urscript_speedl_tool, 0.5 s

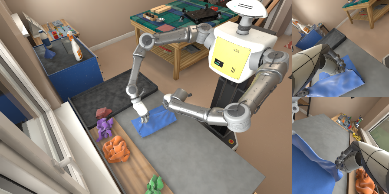R -68 931 688, 2 100 -4, 50 -5 -86, 0, tips 17 44 135, 28 55 136, 7 54 136, -11 51 132. L 108 923 793, 0 100 -1, 51 -1 -86, 0, tips 17 -43 135, 27 -55 136, 6 -55 136, -12 -51 131. Base. Camera 1061, -5 72 70, 100 7 0

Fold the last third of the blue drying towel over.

speedl(in_tool([0.002, -0.049, 0.038, -0.12, 0.01, 0.01]), a=5) # right
rq_move(255) # right
set_thumb([0.000, 0.000, 0.000]) # right
set_index([0.000, 0.000, 0.000]) # right
set_middle([0.000, 0.000, 0.000]) # right
set_ring([0.000, 0.000, 0.000]) # right
speedl(in_tool([0.001, -0.050, 0.042, -0.12, 0.01, 0.00]), a=5) # left
rq_move(255) # left
set_thumb([0.000, 0.000, 0.000]) # left
set_index([0.000, 0.000, 0.000]) # left
set_middle([0.000, 0.000, 0.000]) # left
set_ring([0.000, 0.000, 0.000]) # left
set_base([0.000, 0.000, 0.000])
